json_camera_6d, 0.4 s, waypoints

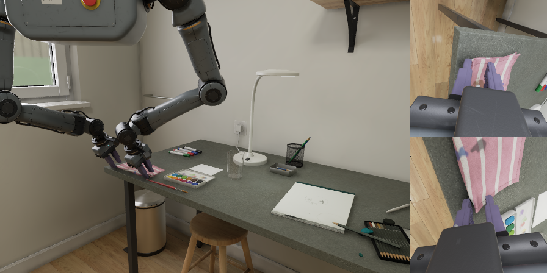R -237 148 1189, 27 77 58, 52 -62 58, 24. L -406 119 1308, 27 77 58, 52 -62 58, 24. Base. Camera 1199, 1 -97 -23
{"right": {"position": [-0.237, 0.148, 1.189], "rotation": [-0.810, -0.142, 0.569, 0.519, -0.625, 0.583], "gripper": 0.024}, "left": {"position": [-0.406, 0.119, 1.308], "rotation": [-0.810, -0.148, 0.567, 0.522, -0.623, 0.583], "gripper": 0.024}, "base": [0.000, 0.000, 0.000]}

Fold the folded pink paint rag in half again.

{"right": {"position": [-0.246, 0.129, 1.172], "rotation": [-0.865, -0.120, 0.486, 0.451, -0.608, 0.653], "gripper": 0.027}, "left": {"position": [-0.414, 0.106, 1.292], "rotation": [-0.753, -0.198, 0.628, 0.599, -0.602, 0.529], "gripper": 0.027}, "base": [0.000, 0.000, 0.000]}
